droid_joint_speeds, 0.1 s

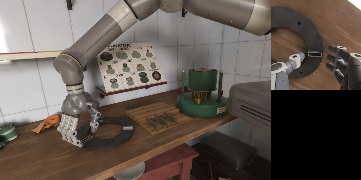R joints -57 58 18 69 -40 66 -76, 329 628 49, 3 -3 -100, -74 67 -4, 67, tips 0 -46 176, 30 44 178, 0 44 178, -30 44 178. Torso joints 804. Base. Camera -228 487 355, 96 -12 -25, -14 -99 -6

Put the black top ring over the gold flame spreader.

[0.00, 0.01, 0.00, 0.00, 0.00, -0.02, 0.01, 0.56, 0.000, 0.000, 0.000, 0.000, 0.000, 0.000, 0.000, 0.000, 0.000, 0.000, 0.000, 0.000, 0.000, 0.000, 0.000, 0.00]
